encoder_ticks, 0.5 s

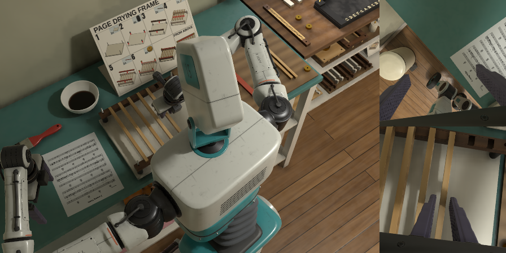R joints 98 34 -108 123 -112 78 100, 434 -122 82, 34 -4 -94, -12 -99 0, 26. L joints 84 83 -64 115 99 -109 84, 353 405 213, 0 0 -100, 77 -64 0, 128. Torso joints 345. Base. Camera -356 416 1438, 42 -35 -84, -66 -75 -2
3166,2440,820,3448,774,2932,3181,26,3008,2992,1321,3362,3169,811,3005,128,345,0,0,2048

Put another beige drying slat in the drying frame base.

3229,2489,850,3476,862,2952,3134,29,3008,2992,1321,3363,3169,812,3006,128,346,0,0,2048
